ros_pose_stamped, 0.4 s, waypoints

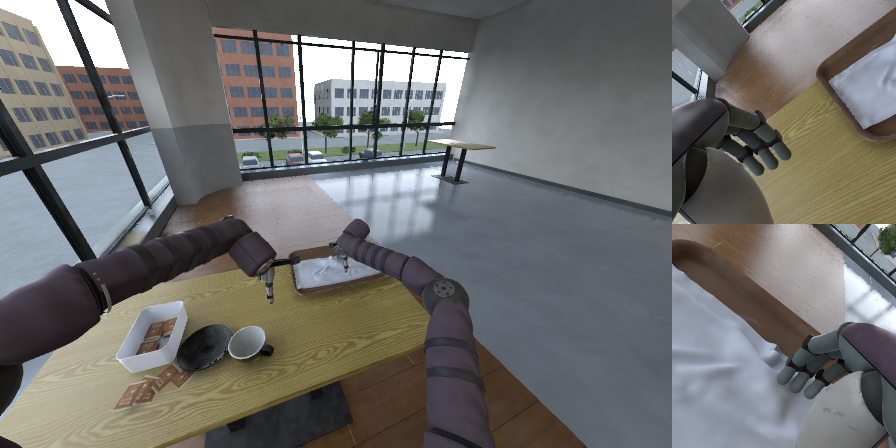R 811 -330 58, 2 0 -100, 100 -5 2, 80, tips 15 -6 139, 21 89 141, 4 90 141, -13 91 136, -28 93 121. L 626 -15 180, 9 0 -100, -100 0 -9, 80, tips 15 6 140, 21 -89 140, 4 -89 140, -12 -90 136, -27 -92 121. Camera 60 -32 679, 83 -30 -47, -34 -94 0
right_pose: {position: {x: 0.8112, y: -0.3304, z: 0.0583}, orientation: {x: 0.725, y: 0.689, z: 0.009, w: 0.007}}
right_gripper: {position: 0.0800}
right_thumb: {thumb_x: 0.0152, thumb_y: -0.0056, thumb_z: 0.1393}
right_index: {index_x: 0.0209, index_y: 0.0892, index_z: 0.1406}
right_middle: {middle_x: 0.0039, middle_y: 0.0896, middle_z: 0.1405}
right_ring: {ring_x: -0.0127, ring_y: 0.0905, ring_z: 0.1362}
right_little: {little_x: -0.0279, little_y: 0.0928, little_z: 0.1210}
left_pose: {position: {x: 0.6259, y: -0.0150, z: 0.1801}, orientation: {x: -0.706, y: 0.707, z: -0.031, w: 0.033}}
left_gripper: {position: 0.0797}
left_thumb: {thumb_x: 0.0149, thumb_y: 0.0055, thumb_z: 0.1398}
left_index: {index_x: 0.0213, index_y: -0.0893, index_z: 0.1404}
left_middle: {middle_x: 0.0036, middle_y: -0.0891, middle_z: 0.1402}
left_ring: {ring_x: -0.0124, ring_y: -0.0897, ring_z: 0.1360}
left_little: {little_x: -0.0273, little_y: -0.0925, little_z: 0.1211}

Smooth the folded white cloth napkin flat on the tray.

right_pose: {position: {x: 0.8292, y: -0.3174, z: 0.0230}, orientation: {x: 0.725, y: 0.688, z: 0.012, w: 0.011}}
right_gripper: {position: 0.0802}
right_thumb: {thumb_x: 0.0151, thumb_y: -0.0056, thumb_z: 0.1393}
right_index: {index_x: 0.0208, index_y: 0.0885, index_z: 0.1406}
right_middle: {middle_x: 0.0040, middle_y: 0.0891, middle_z: 0.1406}
right_ring: {ring_x: -0.0126, ring_y: 0.0907, ring_z: 0.1362}
right_little: {little_x: -0.0280, little_y: 0.0929, little_z: 0.1210}
left_thumb: {thumb_x: 0.0149, thumb_y: 0.0056, thumb_z: 0.1398}
left_index: {index_x: 0.0213, index_y: -0.0894, index_z: 0.1404}
left_middle: {middle_x: 0.0037, middle_y: -0.0891, middle_z: 0.1402}
left_ring: {ring_x: -0.0125, ring_y: -0.0899, ring_z: 0.1360}
left_little: {little_x: -0.0272, little_y: -0.0926, little_z: 0.1211}
